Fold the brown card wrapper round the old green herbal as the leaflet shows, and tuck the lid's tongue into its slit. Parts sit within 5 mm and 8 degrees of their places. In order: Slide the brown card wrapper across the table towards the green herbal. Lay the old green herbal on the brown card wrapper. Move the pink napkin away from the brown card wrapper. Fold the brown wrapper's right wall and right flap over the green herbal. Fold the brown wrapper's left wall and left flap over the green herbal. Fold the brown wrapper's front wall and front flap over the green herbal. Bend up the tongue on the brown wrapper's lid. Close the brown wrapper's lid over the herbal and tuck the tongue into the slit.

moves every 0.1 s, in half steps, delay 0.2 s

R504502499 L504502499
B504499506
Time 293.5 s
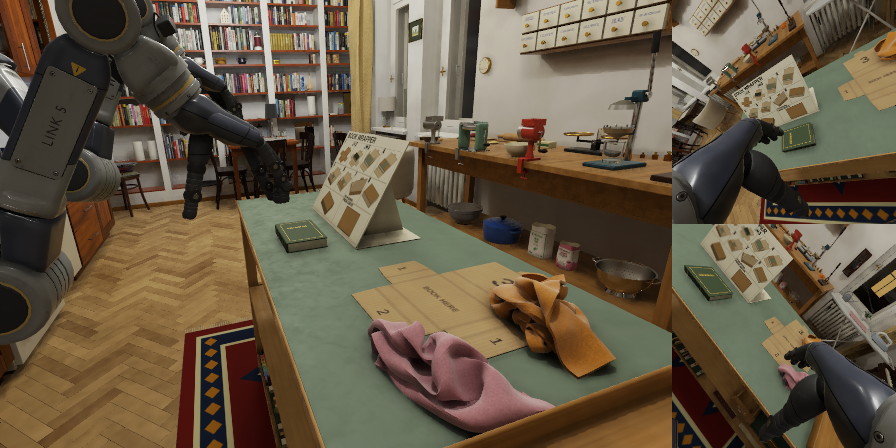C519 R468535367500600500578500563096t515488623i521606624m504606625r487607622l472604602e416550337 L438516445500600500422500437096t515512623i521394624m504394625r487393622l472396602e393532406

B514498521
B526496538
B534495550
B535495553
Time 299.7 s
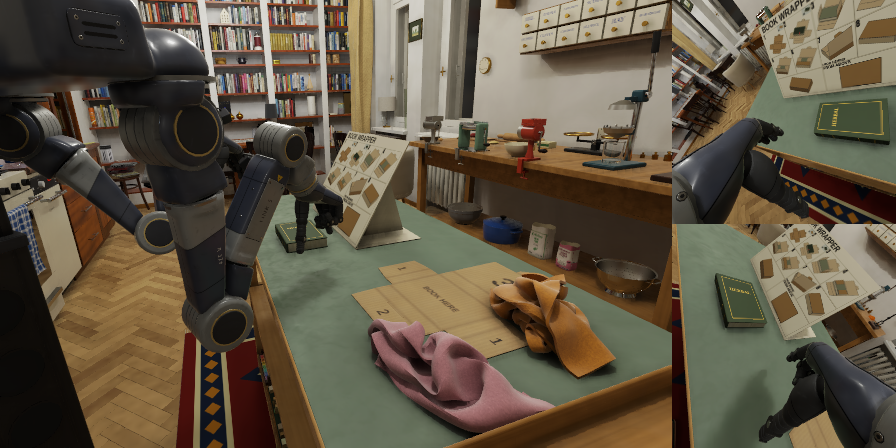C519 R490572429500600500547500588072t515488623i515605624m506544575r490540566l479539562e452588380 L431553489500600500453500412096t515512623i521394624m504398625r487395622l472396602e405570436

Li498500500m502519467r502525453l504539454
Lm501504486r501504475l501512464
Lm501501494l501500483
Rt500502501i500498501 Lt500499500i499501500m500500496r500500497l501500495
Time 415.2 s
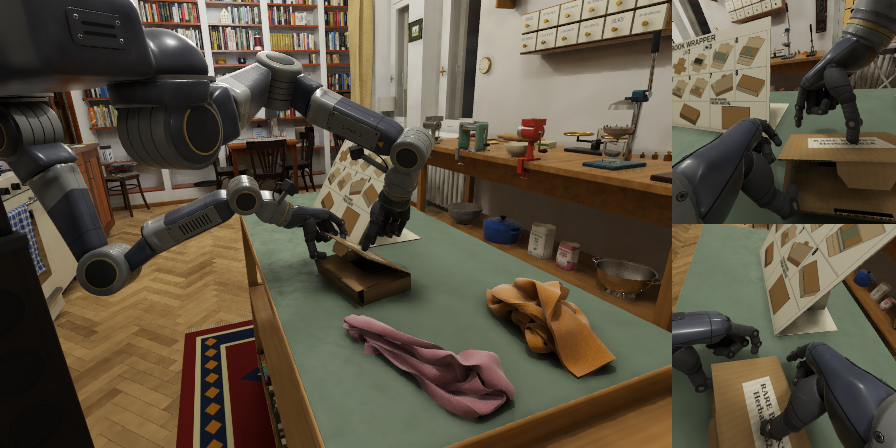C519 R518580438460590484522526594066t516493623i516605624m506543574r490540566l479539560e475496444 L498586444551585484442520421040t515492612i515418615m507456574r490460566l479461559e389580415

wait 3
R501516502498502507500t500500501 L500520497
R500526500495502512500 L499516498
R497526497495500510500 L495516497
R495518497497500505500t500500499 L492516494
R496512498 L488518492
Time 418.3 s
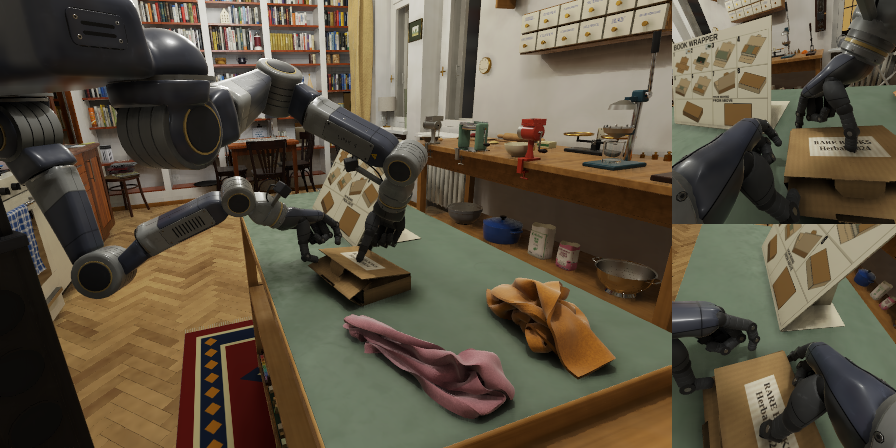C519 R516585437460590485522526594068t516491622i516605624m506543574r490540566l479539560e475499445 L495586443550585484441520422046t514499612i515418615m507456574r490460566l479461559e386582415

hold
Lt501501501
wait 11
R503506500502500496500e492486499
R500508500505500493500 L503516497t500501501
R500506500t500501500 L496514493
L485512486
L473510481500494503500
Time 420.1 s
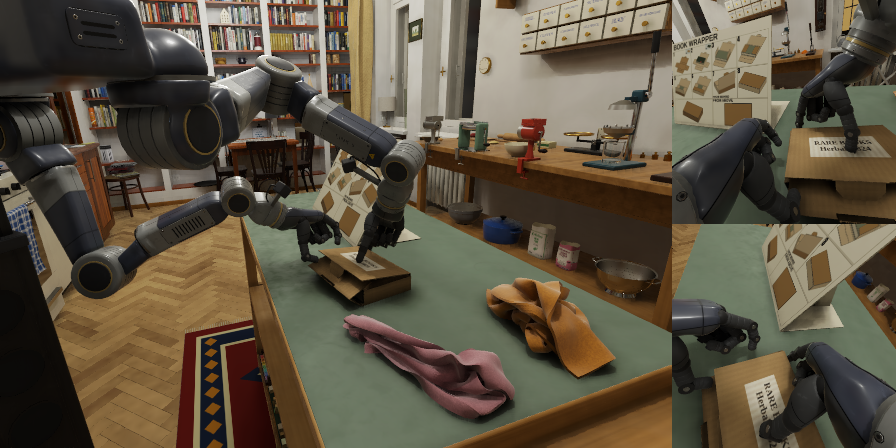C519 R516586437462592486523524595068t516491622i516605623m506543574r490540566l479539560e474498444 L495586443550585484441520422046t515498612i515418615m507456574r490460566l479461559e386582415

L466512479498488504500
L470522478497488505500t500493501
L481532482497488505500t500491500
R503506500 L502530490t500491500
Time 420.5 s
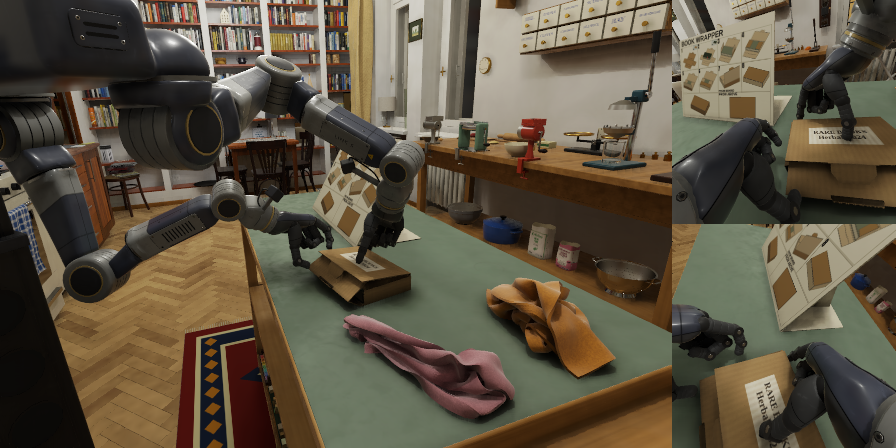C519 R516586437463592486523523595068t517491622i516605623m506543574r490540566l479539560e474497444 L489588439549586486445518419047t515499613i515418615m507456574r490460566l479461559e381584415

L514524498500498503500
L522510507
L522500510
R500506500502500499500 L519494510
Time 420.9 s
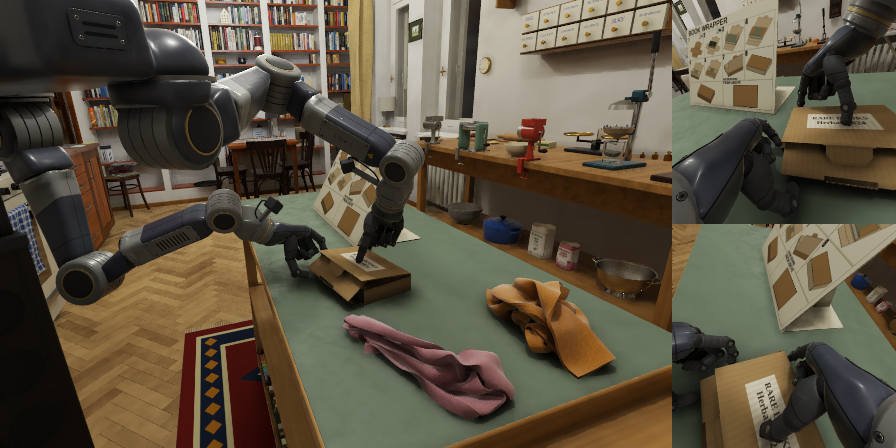C519 R515586437463592486523523595068t516491622i516605623m506543574r490540566l479539560e474497445 L488593436548587487449516416039t515491614i515418615m507456574r490460566l479461559e379584414

R500506500502500496500 L515494508
L512496508
R502506499 L511498506
L514500507t501499500
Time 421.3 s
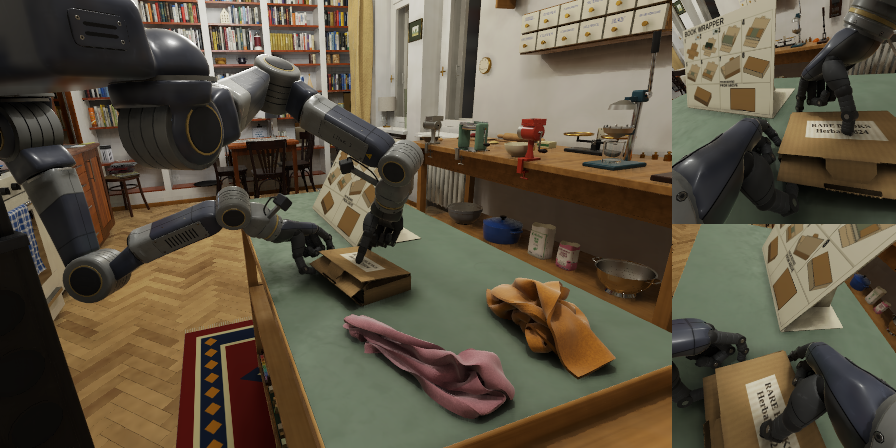C519 R515586437464592487523523595068t516491622i515606623m506543574r490540566l479539560e473497445 L492592438547587487448516416038t515490614i515418615m507456574r490460566l479461559e383583414

L517500507
R500506500 L518498508
R499508498501500502500i500499500 L516498510t502498499
R497508497 L518500511
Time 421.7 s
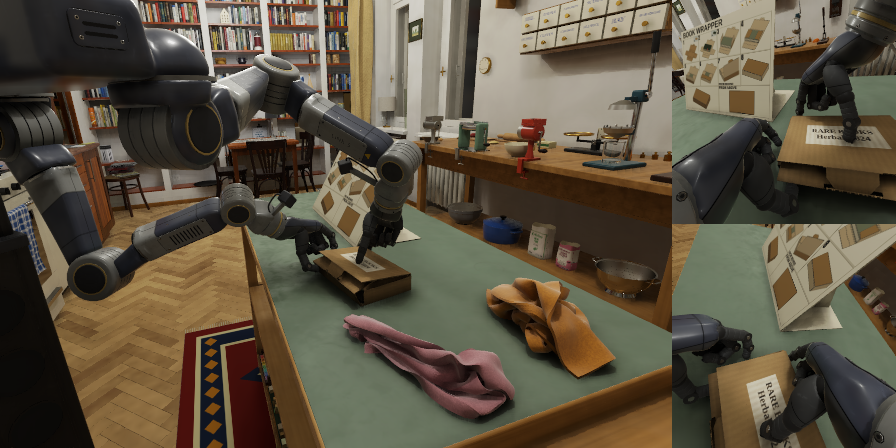C519 R515585437464593487523522595068t516491622i515606623m506543574r490540566l479539560e473497445 L494591439547587487448516416038t514490614i515418615m507456574r490460566l479461559e385582414

R495510497i501497501 L519500510t503497499
Ri503494502
Ri503492503 Lt503496499
R499512498i504489504 L497504497t503496499
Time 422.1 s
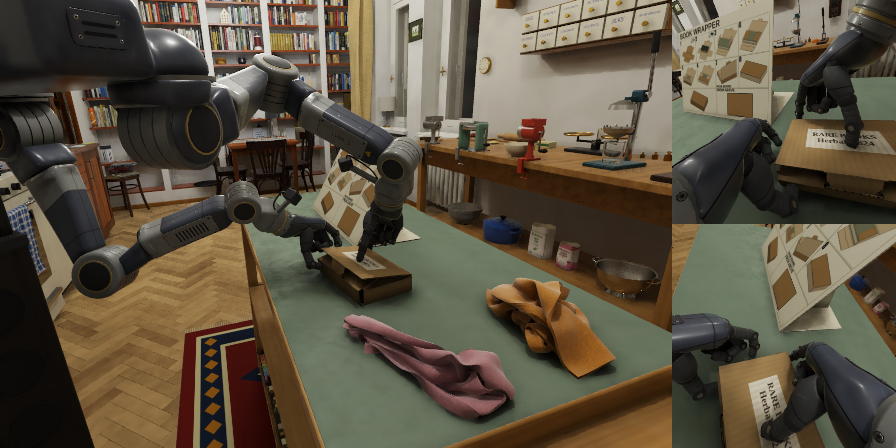C519 R515585437464592486523523594069t514492622i513607622m506543574r490540566l479539560e472497445 L496591441547587487448516416039t513491614i515418615m507456574r490460566l479461559e388581414

R500512500503500500500t502500500i504487504 L488504492
R501510502502500499500i503486504 L484504490t503497499
R504508502i502487503 L485506492
hold
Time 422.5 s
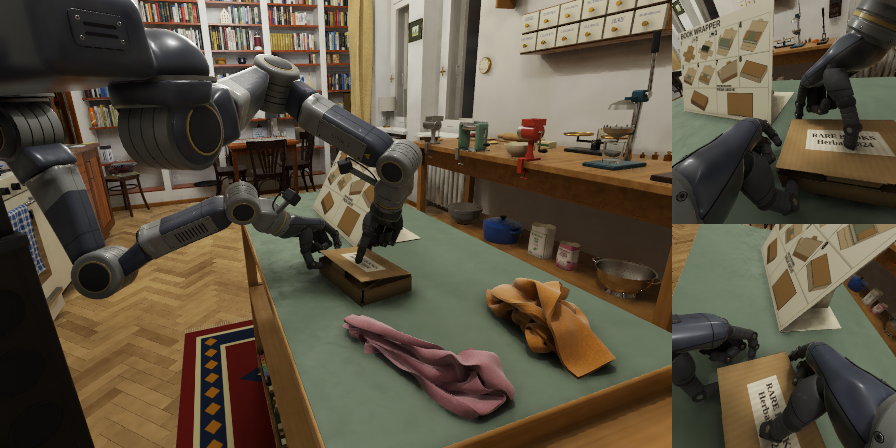C519 R515586437465593488524521595068t517491622i516604624m506543574r490540566l479539560e473497445 L495591440547587487448516416036t516488613i515418615m507456574r490460566l479461559e387581414

Ri500493502 L502504499t499501501
R504506499t499502500 Lt498502501
hold
Rt498502501
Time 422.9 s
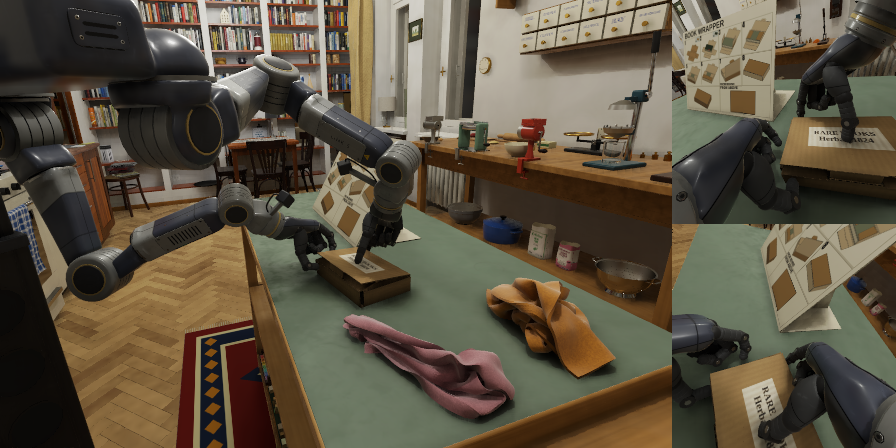C519 R515586437465593488524521595065t518490622i517597626m506543574r490540566l479539560e473497445 L493591439547587488449516416035t517487613i515418615m507456574r490460566l479461559e384582414

Ri499495501 Lt499501500
Ri499496500
Rt497502500i499497500
Ri499499500
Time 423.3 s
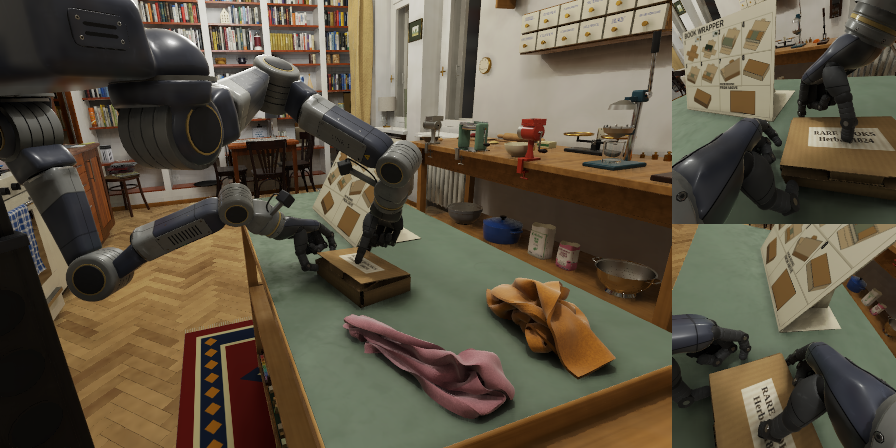C519 R516586437465593488524521595064t518491623i516595626m506543574r490540566l479539560e473497445 L493591439547587488449516416037t515489613i515418615m507456574r490460566l479461559e384582414

R503506500502500499500i500499500 L502502499
R503506500
hold
Rt498501500i501499500
hold
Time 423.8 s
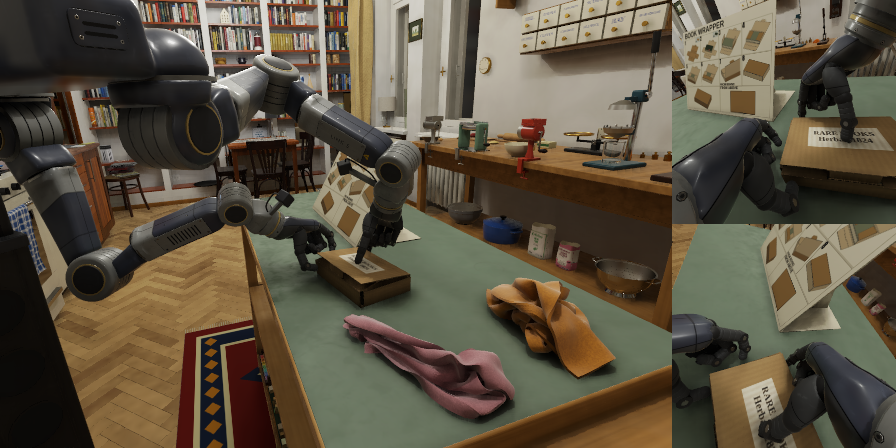C519 R515586437465593488524521595064t518491622i515596626m506543574r490540566l479539560e473497445 L492591439547587488449516416037t515489613i515418615m507456574r490460566l479461559e384582414

hold
hold
Ri500498501
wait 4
Rt497501500i500499500
hold
Ri501500500
hold
hold
Ri500501500
hold
hold
Ri500504499
Ri500507498
Ri500507498
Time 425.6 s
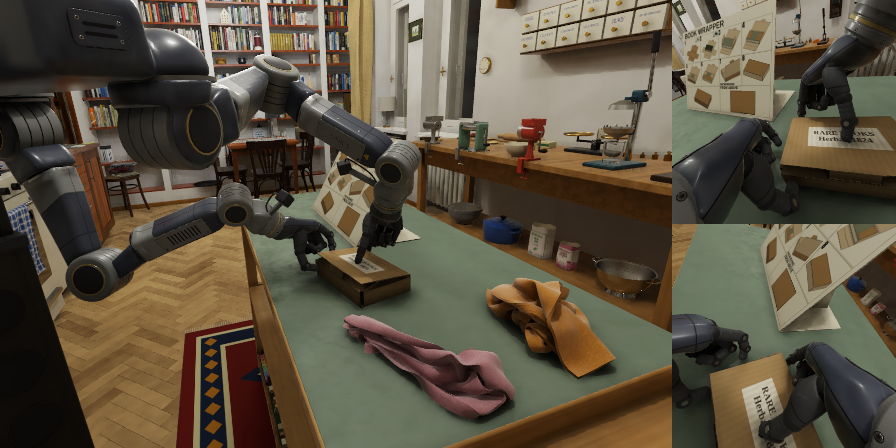C519 R515586437465593488524521595064t517491622i516597626m506543574r490540566l479539560e473497445 L492591439547587488449516416037t515489613i515418615m507456574r490460566l479461559e384582414

hold
Ri500502499
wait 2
Rt497501500
hold
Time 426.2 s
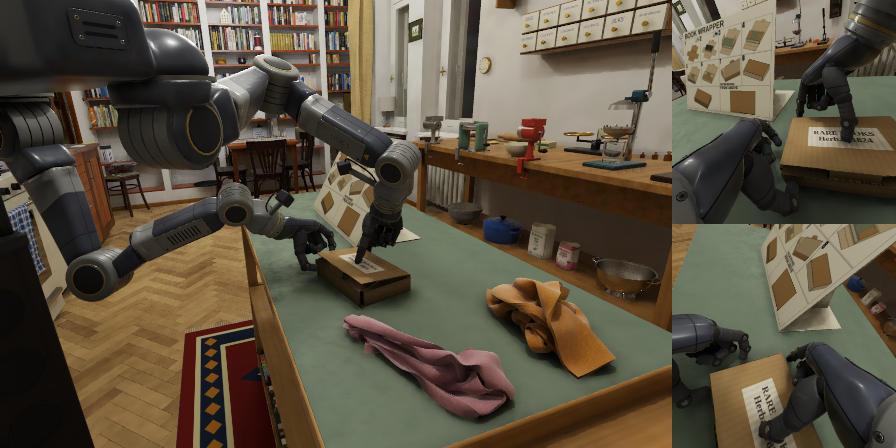C519 R515586437465593488524521595068t517491622i516605624m506543574r490540566l479539560e473497445 L492591439547587488449516416037t515489613i515418615m507456574r490460566l479461559e384582414

hold
hold
Rt496501500
hold
hold
hold
hold
Rt496502500
hold
Rt495502500
hold
hold
hold
hold
hold
Rt495502500
hold
Rt494502500
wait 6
R500508494503496497500 L506504498500498500500
R497508487505496493500 L509504495
R497510487505498493500 L509504495
R499510493505498493500 L508502501
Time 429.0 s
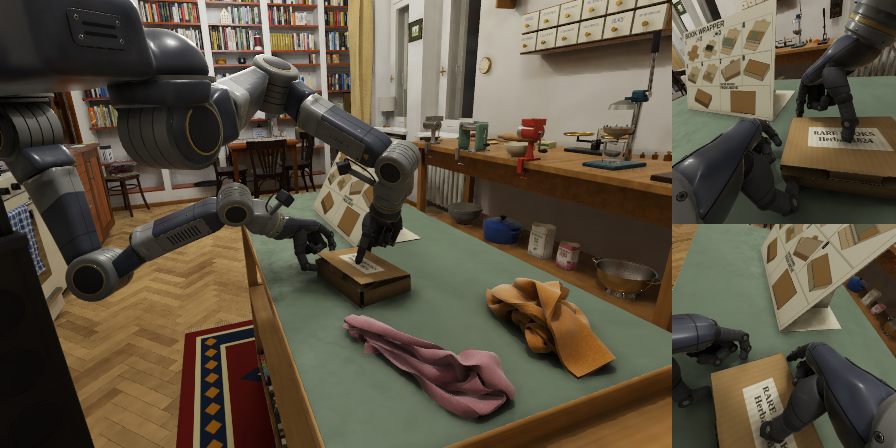C519 R515586437466593488524521595067t516492622i516605623m506543574r490540566l479539560e472497445 L493591439547587488449516415037t515489613i515418615m507456574r490460566l479461559e384582414

R500512497506498492500
R502514496508500491500t498500500
R502516496508500493500 L500504500
R503516497506500495500 L497504497
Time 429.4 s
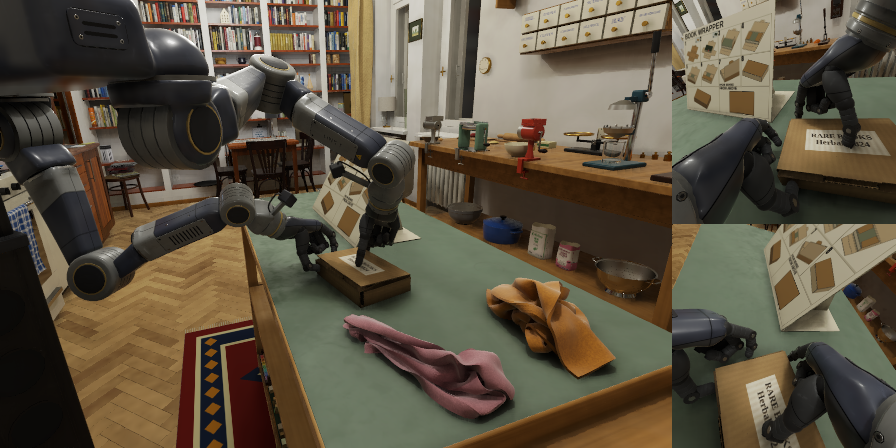C519 R514586435471595490523517596067t514493622i515605623m506543574r490540566l479539560e471497445 L494591438548587488449516415038t515490613i515418615m507456574r490460566l479461559e385582414

R503514497505500496500t499500500
hold
hold
hold
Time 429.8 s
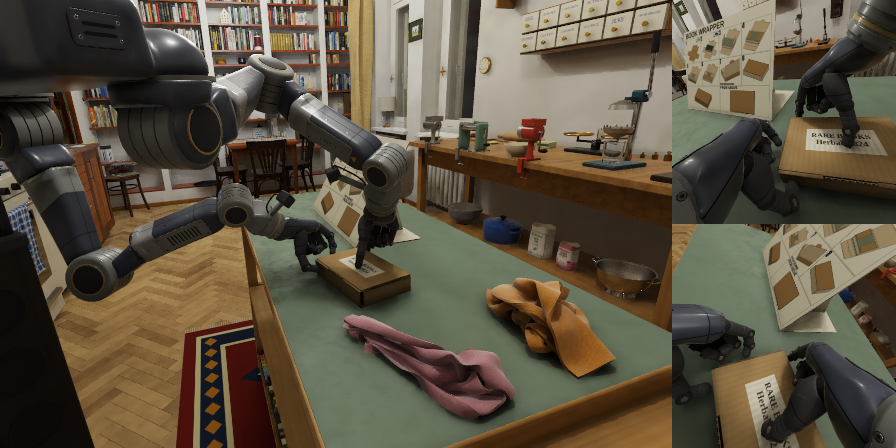C519 R515586435475597492524514596067t514492622i515605623m506543574r490540566l479539560e470497446 L493591438548587488449516415038t515490613i515418615m507456574r490460566l479461559e385582414

Rt499500500
hold
hold
hold
hold
Rt500500501
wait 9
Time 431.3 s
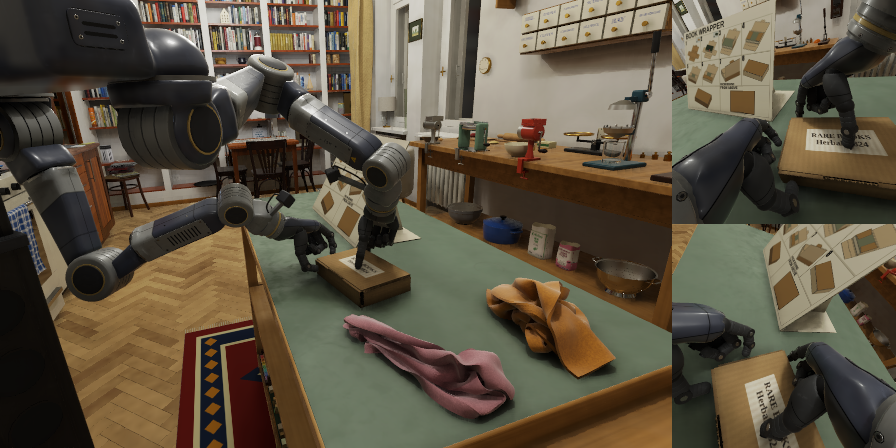C519 R515586435475597492524514596068t516492623i515605623m506543574r490540566l479539560e470497446 L493591438548587488449516415038t515490613i515418615m507456574r490460566l479461559e385582414

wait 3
R507494499e499478496 L484492500
R514474498504500499500 L466480503t500502503i500497503
R524456482508504493500t500498500 L469472511507512505500t500502504
R530450458506506489500t500496500 L483464520513524509500t500502504i500496505
R536452440507508486500 L492458528516530513500t500502505i500497505
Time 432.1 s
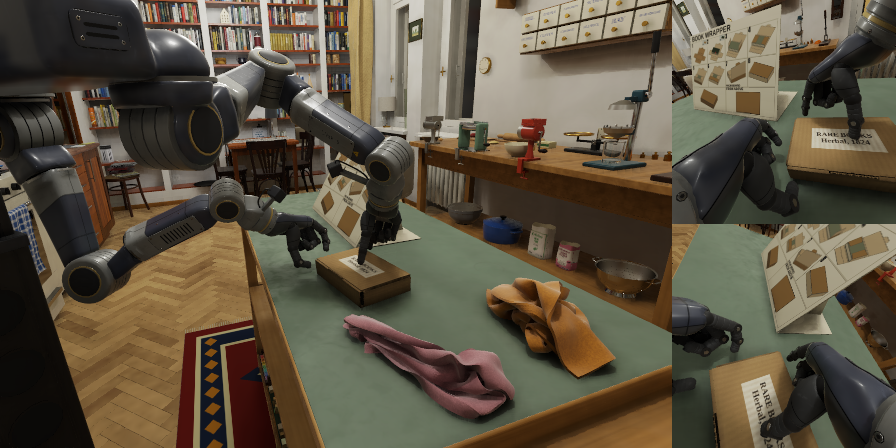C519 R517582434476597493524512596067t515492623i515605623m506543574r490540566l479539560e471494445 L488587438547587488448516416039t515491615i515416616m507456574r490460566l479461559e382583414

R537454433507510486500e530466477 L496456530517530514500t500502504i500497505e532486504
R538454430507510486500e533480480 L498456531517530514500t500504506i500497505
R538454430507508486500e534498484 L495454531517530514500
R536456435507508486500e537494479 L493454532516530513500t501504503i500496502
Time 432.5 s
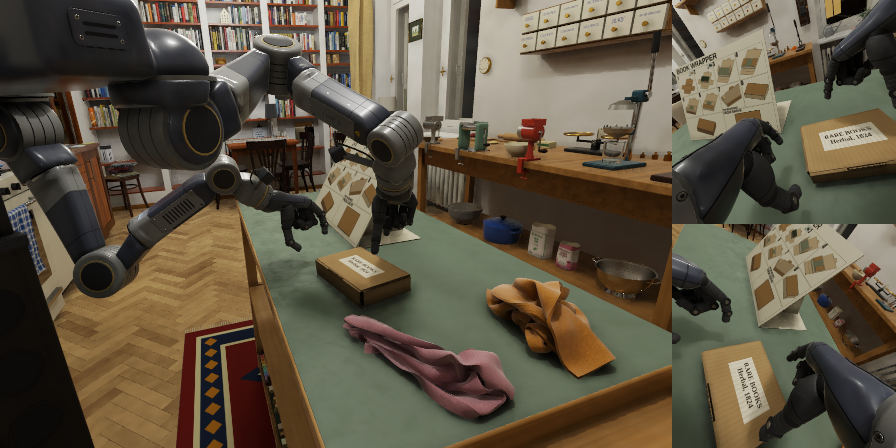C519 R524570421487599500532504595071t515488623i515605623m506543574r490540566l479539560e476488441 L485577444536593490430520432045t515494620i515411622m507456574r490460566l479461559e387582416

R536456435507510486500 L495454531516532513500t502503501i500498501
R535456430507510486500 L495454531517532514500t502506500i500495500
R533460434505508488500 L494458526516528513500t499505500
R521478460503506492500 L497476515509516508500
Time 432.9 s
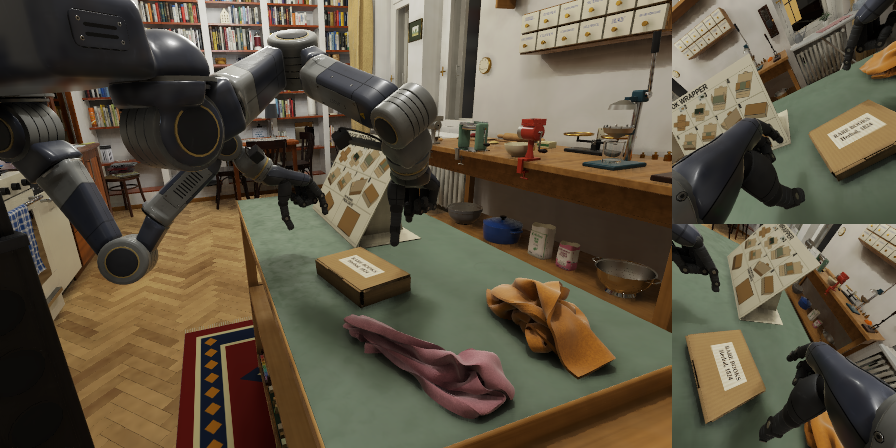C519 R532560406498600506539495592071t515488623i515605623m506543574r490540566l479539560e486487436 L483566451525597495414520453052t516498624i515407625m507456574r490460566l479461559e397577419

R509494489500502497500 L501496507503506503500
hold
hold
R503506500
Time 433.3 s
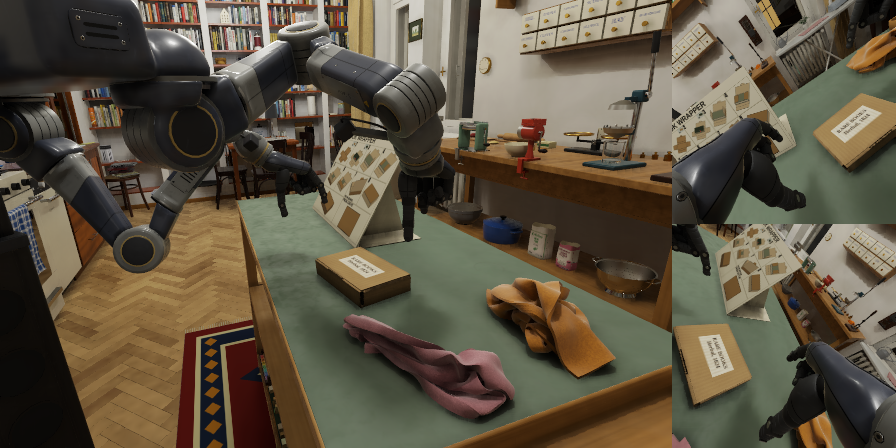C519 R536554399504600508541491591071t515488623i515605623m506543574r490540566l479539560e492485431 L481562454520598499408518464057t515503624i515404625m507456574r490460566l479461559e403573423

hold
hold
hold
hold
hold
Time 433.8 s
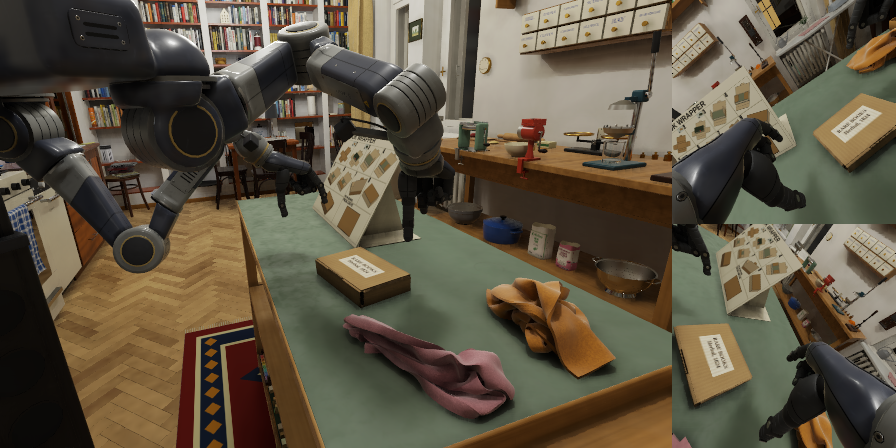C519 R536555399503600508541491591071t515488623i515605623m506543574r490540566l479539560e492485431 L481562454520598498408518464057t515503624i515404625m507456574r490460566l479461559e403573423

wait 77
R500534506514498498500t500505501i499495502e522502483 L527526501500508494500t500499500i500502500
R497564508527494495500t500508501i499489502e552518466 L550550499501518489500t501490501i501511501m500500499r500500499l500500499
R497576508532494494500t500508501i500489502e563534459 L558560500500520487500t500497500i500504500m499500500r500501500l500500501
R495574510533494495500t500510500i500490500e563544454 L561558500500520484500t500496499i500505496r500500501
R494574511533492495500i500496500e560554453 L558558503500522484500t500498497i500504492r500500501l500500501
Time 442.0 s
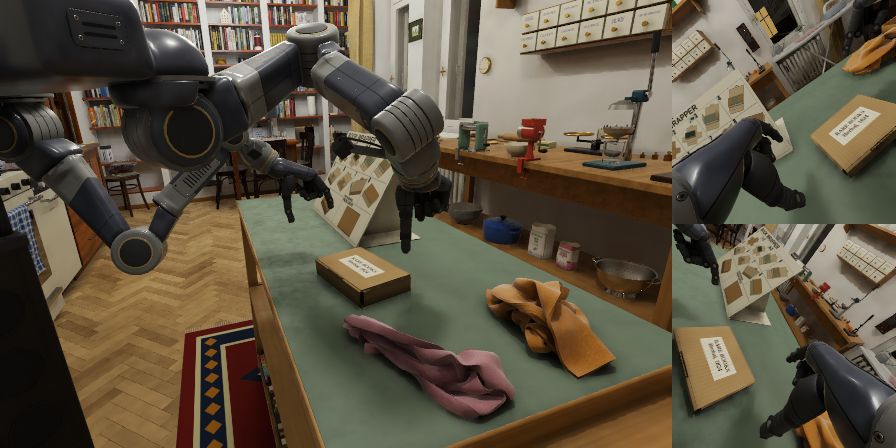C519 R535561400505598518539481590065t515492624i515601625m506543574r490540566l479539560e497487427 L486567454524597497407522470054t515501625i515407625m507456574r490460566l479461559e401574423

R492572509532492494500t500506500i500494496e555562450 L554558501500520484500t500496495
R491572511530494495500t500506496i500495495e546564452 L550556497500518487500t500495493i500504493
R491568513527496498500t500506493i500495493e534564460 L546554492499514490500t500496494
R488560523517496498500i500496492e514550485 L537546484499508493500t500494495i500502500
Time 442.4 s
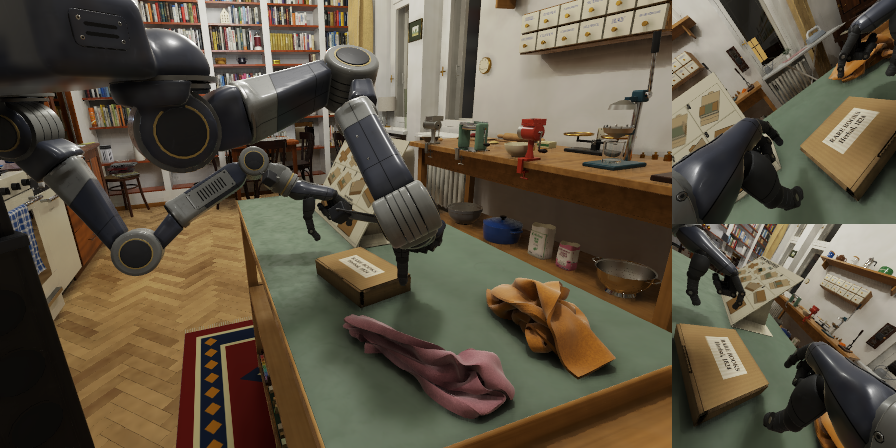C519 R533577404507590542533458585049t515502624i515590625m506543574r490540566l479539560e511500417 L499578454533594492406532485044t515495622i515415619m506457574r490460567l479461560e399576425

R486550530504498499500t500502495e497532508 L524540476t501490498i501508498m501500498r500500497l500500498
R487530527t500504498i500497500e492506515 L517526477t500499497i500500499m501500500r500500499l500500499
R489512520t500512497i501491500m500500498r500501498l500500498e490496516 L514510483t500498500i500502499
R493504514t500503499i500497499m500501500r500501500l501500500e492496512 L512504487t499504498i499495500r500500501l500500501
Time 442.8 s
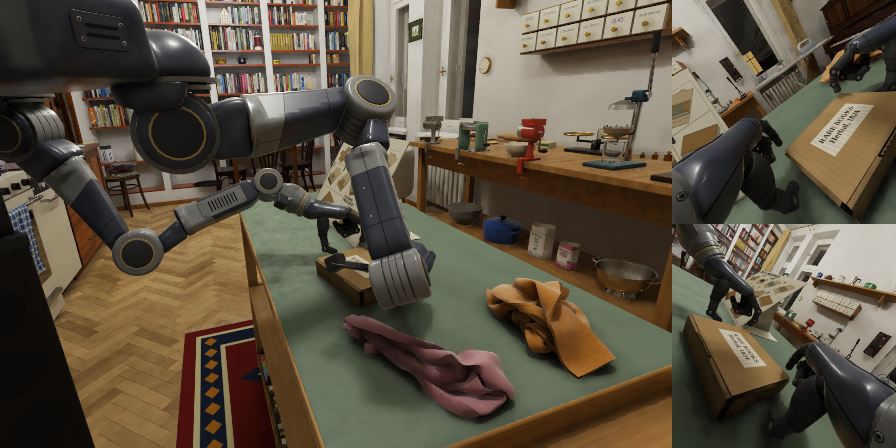C519 R530589409507584554530446579040t515509617i515583615m506543574r490540566l479539560e515511413 L507588451537592490407536491035t515488616i515419616m506456574r490460566l479461560e399576425

R498504510t500507499i501493497m500500498r500500498l500500498e495494507 L509504489
Rt501501500i500499499m500500497r500500498 L508504493
R501502502t502496498i500506500m500500501r500500501l500500501 L503502500500500500500t501502500
R511492485498500501500i499507501r500500502 L492492518t502502501
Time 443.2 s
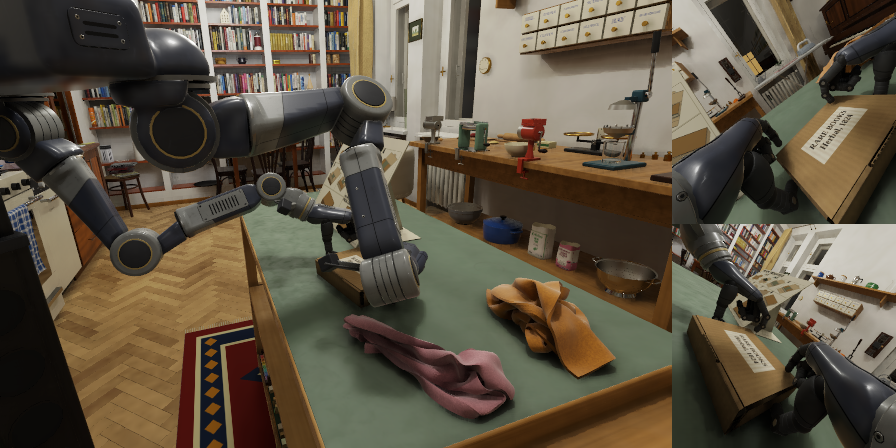C519 R528590412507584554530447579032t513514615i515578615m506544573r490541565l479539559e514511415 L509589447537592490407537491036t514488614i515418615m507457574r490460566l478461559e399575424

R522476468496502501500t503493502i500510506m500500503 L476480534501500502500t503504504i500496506
R524452463487502503500t501494506i500506506 L465456533502498509500t501504507i500495507
R517430467477502507500t500497505i500503504e477430522 L460434524503496513500t500502505i500497505
R515420471471504506500t499496507i500504506e463418534 L459424520503496516500t500504507i501495506
